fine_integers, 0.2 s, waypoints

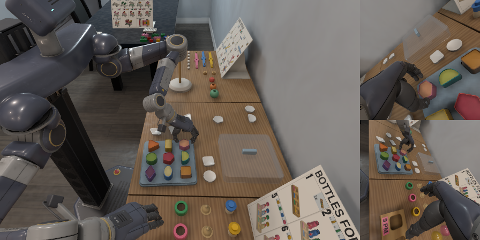R 400 -361 213, 0 0 -100, 50 86 0, 96, tips 15 -12 123, 21 106 124, 4 106 125, -13 107 122, -28 104 102. L 436 86 62, 0 1 -100, -97 -26 -1, 51, tips 15 -13 124, 24 -80 125, 7 -80 125, -10 -40 66, -21 -39 59. Camera 564 -514 759, -17 71 -68, 97 22 -2
40014,-36074,21277,8184,30310,-15,9600,1495,-1197,12308,2109,10565,12424,397,10619,12530,-1253,10669,12162,-2814,10436,10222,43631,8616,6217,-24830,19040,83,5136,1479,-1346,12422,2386,-7972,12541,661,-7992,12540,-966,-3991,6566,-2139,-3902,5917

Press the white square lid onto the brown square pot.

40004,-36068,21244,8186,30306,-32,9600,1493,-1193,12310,2112,10562,12425,393,10616,12531,-1256,10666,12164,-2816,10434,10224,45639,7654,8175,-24964,18973,190,6166,1479,-867,12421,2386,-8516,12540,661,-8556,12540,-966,-4030,6615,-2164,-3925,5887
